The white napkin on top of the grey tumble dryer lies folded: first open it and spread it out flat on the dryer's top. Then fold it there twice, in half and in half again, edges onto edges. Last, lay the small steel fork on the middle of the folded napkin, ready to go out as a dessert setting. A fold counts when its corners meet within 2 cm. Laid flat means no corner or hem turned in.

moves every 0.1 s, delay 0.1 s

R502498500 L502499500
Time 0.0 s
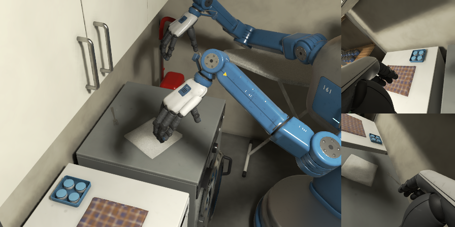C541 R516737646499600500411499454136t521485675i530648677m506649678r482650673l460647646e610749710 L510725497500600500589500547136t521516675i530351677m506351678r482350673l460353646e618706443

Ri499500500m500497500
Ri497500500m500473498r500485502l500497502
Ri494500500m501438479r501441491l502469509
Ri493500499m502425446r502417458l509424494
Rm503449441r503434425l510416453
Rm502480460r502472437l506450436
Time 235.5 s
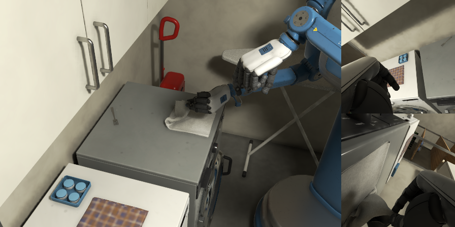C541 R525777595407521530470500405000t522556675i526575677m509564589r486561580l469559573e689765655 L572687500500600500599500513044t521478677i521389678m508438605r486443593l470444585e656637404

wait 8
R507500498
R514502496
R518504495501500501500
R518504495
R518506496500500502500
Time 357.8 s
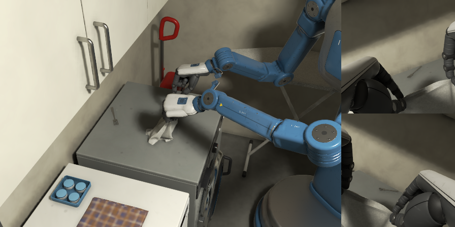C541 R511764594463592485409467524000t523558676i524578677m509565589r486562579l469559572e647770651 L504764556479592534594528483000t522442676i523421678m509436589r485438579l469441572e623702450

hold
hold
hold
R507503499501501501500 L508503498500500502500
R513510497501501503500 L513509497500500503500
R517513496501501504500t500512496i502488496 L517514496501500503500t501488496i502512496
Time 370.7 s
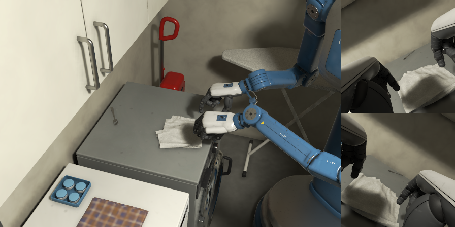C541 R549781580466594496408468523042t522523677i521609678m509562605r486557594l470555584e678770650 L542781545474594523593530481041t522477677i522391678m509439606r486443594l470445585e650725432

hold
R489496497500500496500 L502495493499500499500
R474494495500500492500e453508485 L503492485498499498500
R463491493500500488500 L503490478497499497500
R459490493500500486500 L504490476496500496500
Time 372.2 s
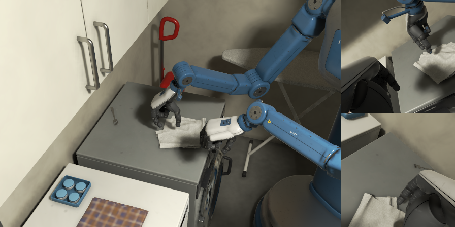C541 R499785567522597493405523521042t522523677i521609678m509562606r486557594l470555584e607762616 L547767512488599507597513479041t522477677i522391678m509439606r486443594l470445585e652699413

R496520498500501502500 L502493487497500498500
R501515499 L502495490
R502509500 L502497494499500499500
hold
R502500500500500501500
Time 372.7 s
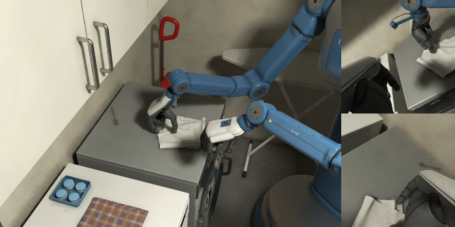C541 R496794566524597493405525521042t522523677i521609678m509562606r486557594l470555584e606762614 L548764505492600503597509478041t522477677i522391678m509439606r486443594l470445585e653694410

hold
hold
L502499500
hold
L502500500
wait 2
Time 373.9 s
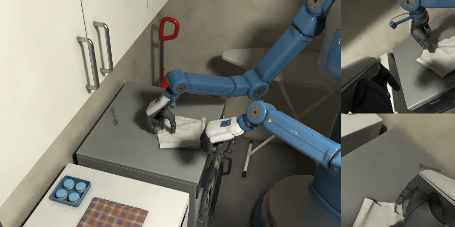C541 R493794566523597493405524521042t522523677i521609678m509562606r486557594l470555584e605762614 L548765505492600502597508478041t522477677i522391678m509439606r486443594l470445585e653694410

R495501499
R498502499
R504502499
R509501499
R510500499
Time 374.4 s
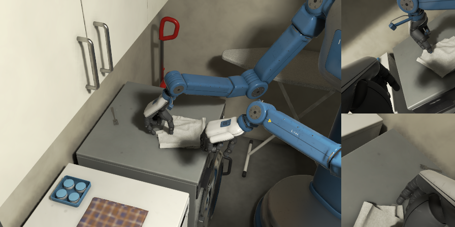C541 R491795565523597493405524521042t522523677i521609678m509562606r486557594l470555584e603761613 L548765505492600502597508478041t522477677i522391678m509439606r486443594l470445585e653694410

R509500499
R506500500
R503499500
hold
hold
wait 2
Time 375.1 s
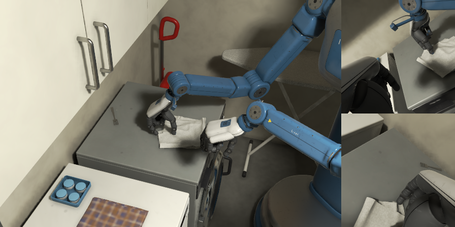C541 R495796565523597493405524521042t522523677i521609678m509562606r486557594l470555584e606762614 L548765505492600502597508478041t522477677i522391678m509439606r486443594l470445585e653694410

hold
R502500500
hold
hold
Ri500500501
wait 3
R502497499i499501500
R502496499500500499500
R504496498
R505498498
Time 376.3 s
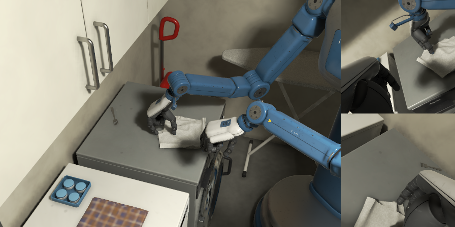C541 R495795565523597493405524521042t522523677i521610679m509562606r486557594l470555584e606762614 L548765505492600502597508478041t522477677i522391678m509439606r486443594l470445585e653694410

R505500498i501500500
R504501499
hold
R502500500i500500499
Ri500499499
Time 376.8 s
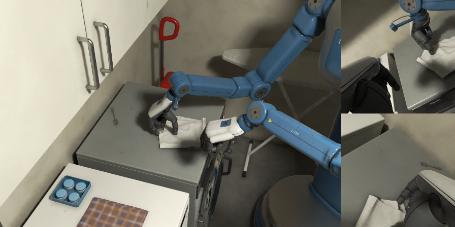C541 R496795564523597493405524521042t522523677i522610679m509562606r486557594l470555584e607763613 L548765505492600502597508478041t522477677i522391678m509439606r486443594l470445585e653694410

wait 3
R501500499
hold
hold
R501499499i500500501
R498499496
R494500492
R493500489i500502500
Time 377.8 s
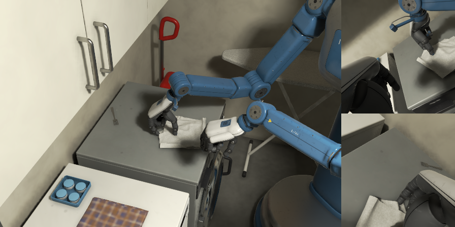C541 R496796564523597493405524521041t522523677i521608678m509562606r486557594l470555584e607763613 L548765505492600502597508478041t522477677i522391678m509439606r486443594l470445585e653694410

R494500488
R496500486i500503500
R497500486i500504500
R498500486
R498500487
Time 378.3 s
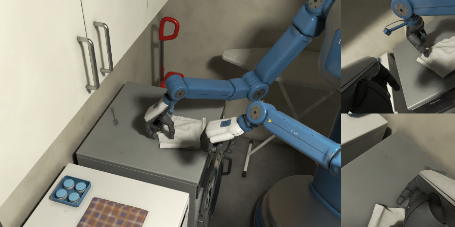C541 R492796557523597493405524521041t522523677i521608678m509562606r486557594l470555584e603760608 L548765505492600502597508478041t522477677i522391678m509439606r486443594l470445585e653694410

R499500492i500503501
hold
hold
hold
R502489500499497501500i500504500e494497508 L502498497
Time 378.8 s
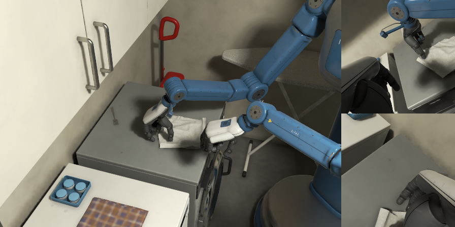C541 R491795554523597493405524521041t522523677i521609678m509562606r486557594l470555584e602760606 L548765505492600502597508478041t522477677i522391678m509439606r486443594l470445585e653694410

R503478500499494503500t499496500i500508500e493496516 L502498494
R506472504499488506500t499493500i500507500e495497527 L503497492
R511473507498482507500t500490500i500507500e501500533 L504496492
R516480511497476506500t500489500i500508500e507502538 L504496490
R519488513496473505500t500490500i500508500 L504496489
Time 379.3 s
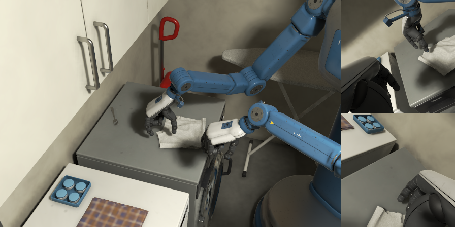C541 R494785556515599496401515500055t521514677i521620679m509562606r486557594l470555584e602760617 L548764501492600502597509478041t522477677i522391678m509439606r486443594l470445585e655693408

R520493515496471505500t500493500 L503496488
R520495515496471505500 L503496488
R520497515497471504500 L503496488
R521498515497471503500 L504497488
R521500515497471503500 L504497488
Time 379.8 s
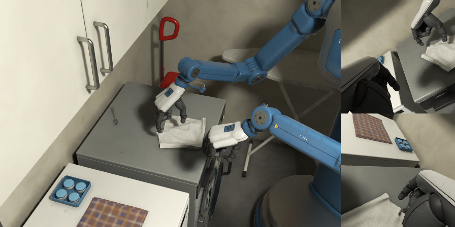C541 R504783563506600499415505448067t521506677i521626679m509562606r486557594l470555584e608759641 L550762495492600502597509478041t522477677i522391678m509439606r486443594l470445585e659691405

R520502514498471502500 L504496488
R519504513498471502500 L504496488
R519507512498472502500 L503496489
R518511511498474501500 L503497490
R515515510499478500500e498494510 L503497490
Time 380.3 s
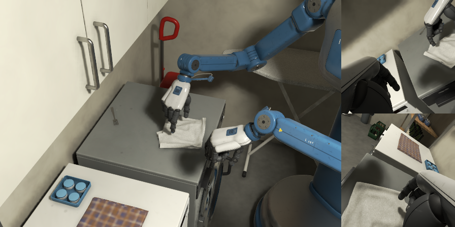C541 R514786570501600500453500412067t521506677i521626679m509562606r486557594l470555584e611753660 L551761489492600502597509478041t522477677i522391678m509439606r486443594l470445585e663689401

R510519507499486500500 L503497492
R506520502499494499500 L503497494
R503517500500498499500 L503498495
R502512500 L502498496
R501506500
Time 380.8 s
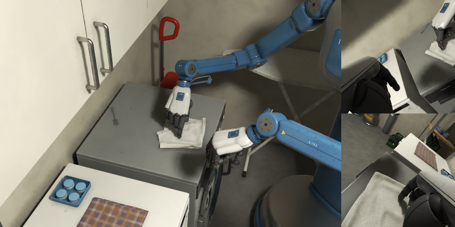C541 R517796573501600499470500405067t521506677i521626679m509562606r486557594l470555584e612752663 L552760486492600502597508478041t522477677i522391678m509439606r486443594l470445585e666688400

hold
Rt500501500i500502500
Rt500505500i500498500m500500498r500501498l500500499
Rt501509500i501493500m500499495r500500496l501500496
Rt501510500i501491500r500500496l501501496
Rt500507500i500493500m500500495r500500496l501501496
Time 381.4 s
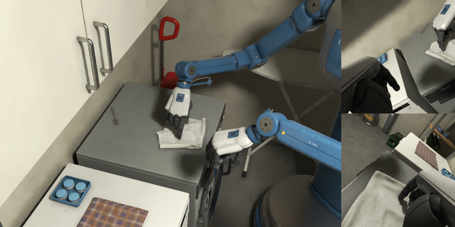C541 R517797573501600499470500405061t522511677i521624679m509562603r486557592l470555583e613753663 L552760485492600502597508478041t522477677i522391678m509439606r486443594l470445585e666688399

R501499499t500505500i500495500m500500495r500500496l501501496
Rm500500496r500500496l500501497
Rm500501497r500501497l500501498
Rt500502500i500498500m500501500r499502499l500501500
Rt499501500m500501502r499501501l500499502
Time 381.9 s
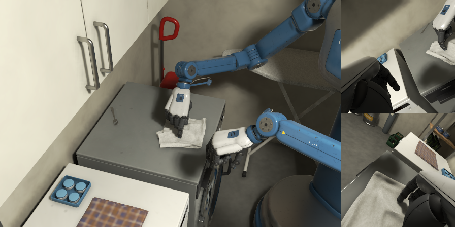C541 R517797573501600499470500405049t522519677i522616679m509562595r486557585l470557577e613753663 L552760485492600502597508478041t522477677i522391678m509439606r486443594l470445585e666688399

R501499500m500500504r500500503l500499503
R501500500m500500504r500500503l501499503
R501501500m500500504r500500503l501499503
R502502500t500501500r500500503
R502502500m500500502l500500502
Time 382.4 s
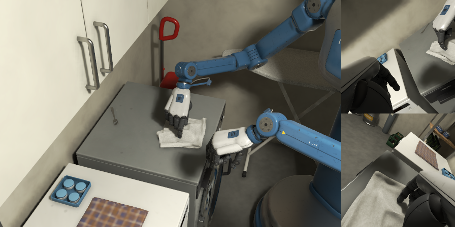C541 R517798573501600499470500405047t521520677i522615679m509562601r486558590l470556581e613753662 L552760485492600502597508478041t522477677i522391678m509439606r486443594l470445585e666688399

hold
Rm500500501r500500501
Rm500500501
Rl501500501
R501500500
R501501500500500500500m500500501
hold
R501502500
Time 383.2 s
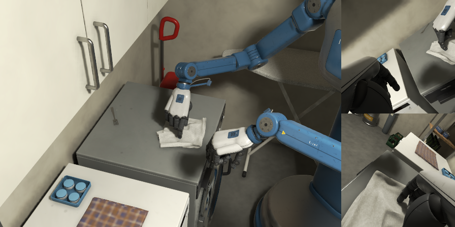C541 R517798573501600499470499405047t521520677i522614678m509562604r486558592l470556583e613753662 L552760485492600502597508478041t522477677i522391678m509439606r486443594l470445585e666688399

Rr500500501
hold
hold
R500502498501504500500
R497502494501510500500
R495502490501514500500
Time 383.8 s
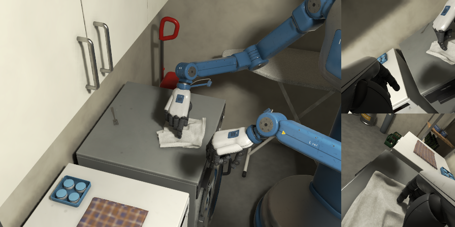C541 R516798572501600498466499406046t521520677i522613678m509562604r486558593l470556584e614753662 L552760485492600502597508478041t522477677i522391678m509439606r486443594l470445585e666688399

R494502489501517500500t500501500i499500500
R494502488501518500500 L501499499
R494502488502518500500t500502500
R494502488502518501500i500501500
R494502488502518501500i500501500
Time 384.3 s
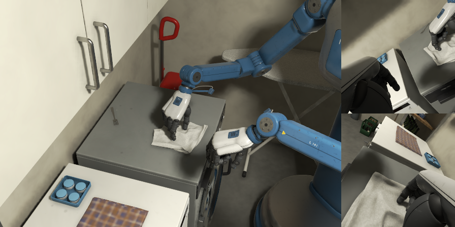C541 R513798567501600498441499419045t521521677i521611678m509562604r486558593l470556584e617758655 L552760485492600502597508478041t522477677i522391678m509439606r486443594l470445585e666688399

R495502488502518500500t500502500
R495502488502518500500i500501500
R496502488502518500500i500501500
R496502488502518500500t500502500
R497502488502518500500i500501501
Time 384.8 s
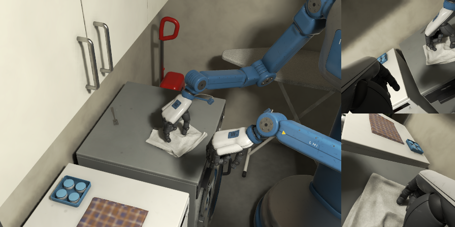C541 R509798560501600498416499446041t521523677i522609677m509562604r486558593l470556584e620765643 L552760485492600502597508478041t522477677i522391678m509439606r486443594l470445585e666688399

R497503488502518500500
R497503488503517500500t501502500i500501501
R497503487503517499500i500501500
R498503487502518499500t501502500
R498503488502518499500t500502499i500501500
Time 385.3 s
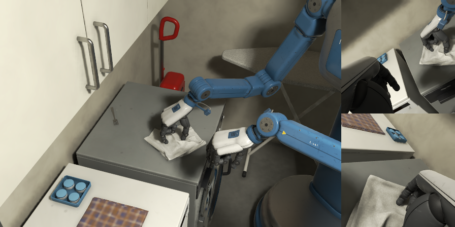C541 R507798555500600498404500473037t521525677i522606678m509562604r486558593l470556584e623769627 L552760485492600502597508478041t522477677i522391678m509439606r486443594l470445585e666688399

R498502488502518499500t500502500
R498502488502518499500
R498503487502517499500
R498503487502517499500t500501500
R498502488502517499500
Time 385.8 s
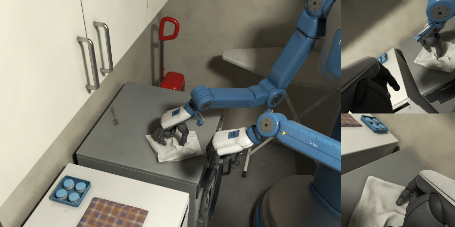C541 R504798548500600499400500510034t521528677i521605677m509562604r486558593l470556584e624770609 L552760485492600502597508478041t522477677i522391678m509439606r486443594l470445585e666688399

R498502488501516499500
R499502491501512499500i500501501
R500502496501506499500
hold
R501503500t500501500
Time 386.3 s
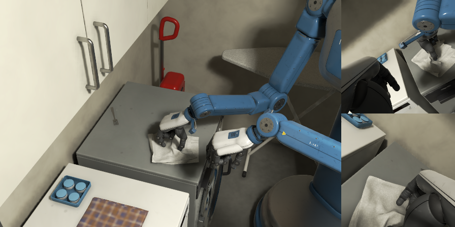C541 R503798544500600500405500531034t521528677i521605678m509562604r486558593l470556584e623769596 L552760485492600503597508478041t522477677i522391678m509439606r486443594l470445585e666688399

hold
hold
R500490500e488496505
R501480501e479494515
R504472506500499499500i500499500e475493525
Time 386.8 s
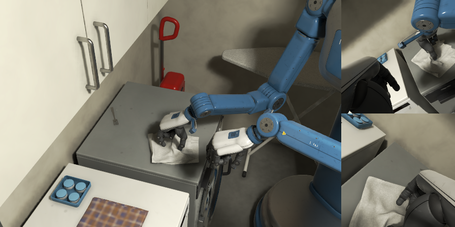C541 R504797543500600500405500531034t521529677i521606678m509562604r486558593l470556584e622769597 L552760485492600503597508478041t522477677i522391678m509439606r486443594l470445585e666688399

R510470511500498499500t500498500i500500499m500500501r500499501l500499501e476492534
R519476519499498499500t500494500i500504500e487495539
R527487525499497499500t500491500i500508500m500500501l500500501e503501536
R531494527499497498500t500489500i500510500e518507525
R531495528500497498500t500489500i500510500e524509518
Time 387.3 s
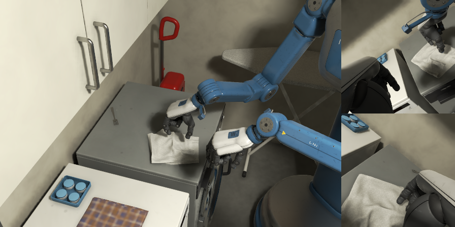C541 R511785551500600500404500528041t521523677i521610678m509562605r486557594l470555585e617767616 L552760485492600503597508478041t522477677i522391678m509439606r486443594l470445585e666688399

R530496527500497499500t500489500i500510500
R528496526500497499500t500490500i500510500
R526496524t500493500
R523496521501498499500
R519497517
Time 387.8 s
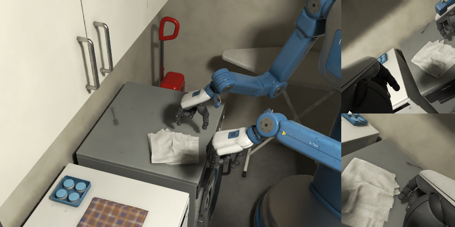C541 R526784564500600499403501523066t521507677i521626678m509562605r486557594l470556585e631771628 L552760485492600503597508478041t522477677i522391678m509439606r486443594l470445585e666688399

R514498513500499499500
R508498507
R503498502
hold
hold
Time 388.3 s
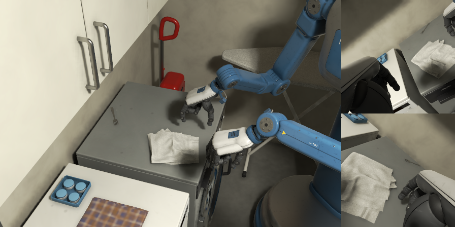C541 R532783570501600499402501522067t521506677i521627678m509562605r486557594l470556585e636772633 L552760485492600502597508478041t522477677i522391678m509439606r486443594l470445585e666688399

hold
hold
R501499501
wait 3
R501497507499500501500t500503500i500496500 L496502511t500496500i500504500
R501495514498500501500t500507500i500492500 L490505523t500492500i500508500
